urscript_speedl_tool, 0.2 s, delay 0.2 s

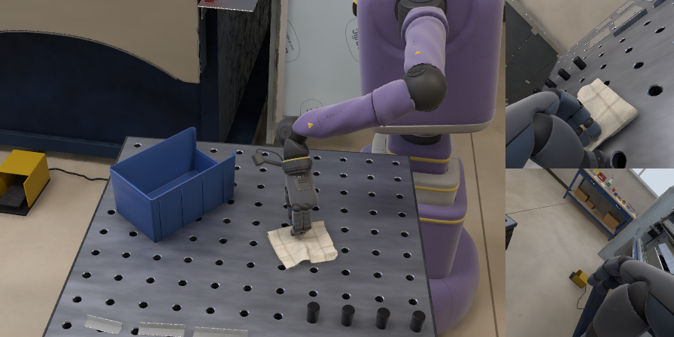R 124 671 1779, 0 100 0, -98 0 18, 83, tips 17 -11 104, 26 92 107, 7 92 107. L 113 998 1115, 1 100 -8, -27 8 96, 15, tips 16 -24 105, 26 -55 106, 7 -55 106. Camera 1815, 1 60 80, 100 -2 0

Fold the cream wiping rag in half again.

speedl(in_tool([0.000, 0.000, 0.000, 0.00, 0.00, 0.00]), a=5) # right
rq_move(0) # right
set_thumb([0.000, 0.000, 0.000]) # right
set_index([0.000, 0.000, 0.000]) # right
set_middle([0.000, 0.000, 0.000]) # right
speedl(in_tool([0.000, 0.000, 0.000, 0.00, 0.00, 0.00]), a=5) # left
rq_move(240) # left
set_thumb([-0.002, -0.013, 0.001]) # left
set_index([0.000, 0.010, 0.000]) # left
set_middle([0.000, 0.010, 0.000]) # left
